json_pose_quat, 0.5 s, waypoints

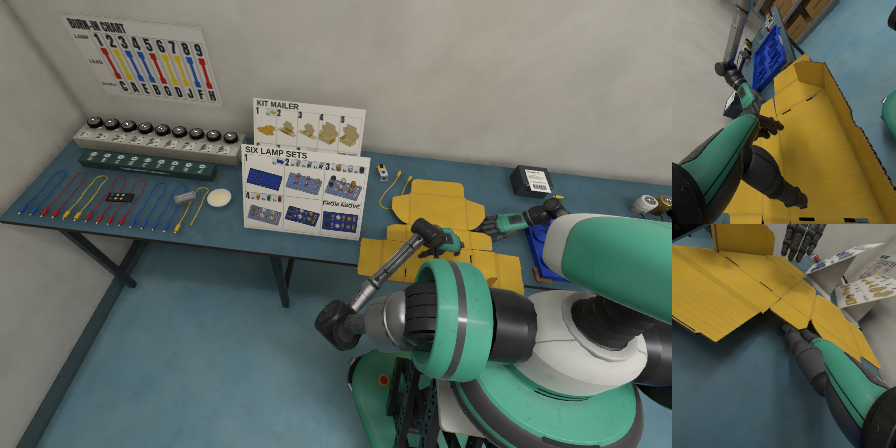R 526 -169 788, 0 7 -100, -7 99 7, 30, tips 56 104 74, 26 144 97, 5 153 102, -18 145 98, -40 123 85. L 371 79 886, 22 4 -97, -26 97 -2, 96, tips 15 12 123, 22 -106 124, 4 -107 125, -12 -107 122, -28 -105 102. Base. Camera -171 385 1746, 58 4 -82, 13 -99 5
{"right": {"position": [0.526, -0.169, 0.788], "rotation": [0.001, 0.037, -0.999, -0.036], "gripper": 0.030, "thumb": [0.056, 0.104, 0.074], "index": [0.026, 0.144, 0.097], "middle": [0.005, 0.153, 0.102], "ring": [-0.018, 0.145, 0.098], "little": [-0.040, 0.123, 0.085]}, "left": {"position": [0.371, 0.079, 0.886], "rotation": [0.113, -0.132, 0.985, 0.005], "gripper": 0.096, "thumb": [0.015, 0.012, 0.123], "index": [0.022, -0.106, 0.124], "middle": [0.004, -0.107, 0.125], "ring": [-0.012, -0.107, 0.122], "little": [-0.028, -0.105, 0.102]}, "base": [0.000, 0.000, 0.000]}

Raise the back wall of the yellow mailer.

{"right": {"position": [0.526, -0.169, 0.789], "ring": [-0.018, 0.144, 0.097], "little": [-0.040, 0.122, 0.086]}, "left": {"position": [0.374, 0.082, 0.832], "rotation": [0.133, -0.061, 0.989, -0.006], "index": [0.021, -0.106, 0.125], "ring": [-0.012, -0.106, 0.122]}}
